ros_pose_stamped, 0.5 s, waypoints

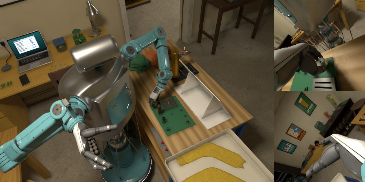R 408 -357 641, 93 37 0, 35 -89 -29, 96, tips 15 -12 123, 21 106 124, 4 106 125. L 204 262 54, 0 0 -100, 22 98 0, 25, tips 15 -28 124, 24 -69 125, 5 -68 124. Base. Camera 695 -556 1223, -42 54 -73, 85 51 -11
right_pose: {position: {x: 0.4083, y: -0.3574, z: 0.6414}, orientation: {x: -0.706, y: -0.029, z: -0.668, w: 0.234}}
right_gripper: {position: 0.0960}
right_thumb: {thumb_x: 0.0150, thumb_y: -0.0119, thumb_z: 0.1231}
right_index: {index_x: 0.0212, index_y: 0.1056, index_z: 0.1243}
right_middle: {middle_x: 0.0040, middle_y: 0.1062, middle_z: 0.1253}
left_pose: {position: {x: 0.2039, y: 0.2618, z: 0.0536}, orientation: {x: 0.108, y: 0.994, z: -0.001, w: 0.002}}
left_gripper: {position: 0.0254}
left_thumb: {thumb_x: 0.0151, thumb_y: -0.0279, thumb_z: 0.1238}
left_index: {index_x: 0.0240, index_y: -0.0692, index_z: 0.1251}
left_middle: {middle_x: 0.0054, middle_y: -0.0675, middle_z: 0.1243}
base: {forward: 0.0000, left: 0.0000, turn_left: 0.000}

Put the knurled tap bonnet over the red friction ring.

left_pose: {position: {x: 0.2455, y: 0.3831, z: 0.1888}, orientation: {x: 0.078, y: 0.997, z: 0.019, w: 0.007}}
left_gripper: {position: 0.0109}
left_thumb: {thumb_x: 0.0183, thumb_y: -0.0509, thumb_z: 0.1159}
left_index: {index_x: 0.0220, index_y: -0.0538, index_z: 0.1203}
left_middle: {middle_x: 0.0054, middle_y: -0.0570, middle_z: 0.1208}
base: {forward: -0.0001, left: -0.0001, turn_left: 0.000}
